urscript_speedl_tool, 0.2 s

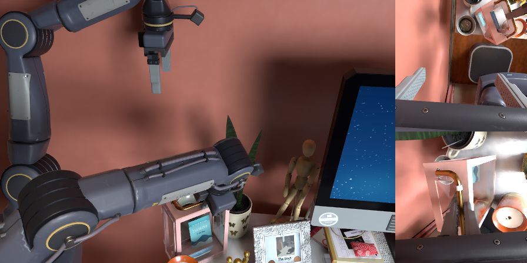R 14 628 632, -21 88 42, 40 47 -79, 8. L -87 385 805, 0 100 0, -12 0 -99, 110. Camera 1597, 0 56 83, 100 0 0

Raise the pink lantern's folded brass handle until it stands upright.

speedl(in_tool([0.002, -0.001, -0.008, 0.00, -0.01, 0.00]), a=5) # right
rq_move(242) # right
speedl(in_tool([0.000, 0.000, 0.000, 0.00, 0.00, 0.00]), a=5) # left
rq_move(0) # left
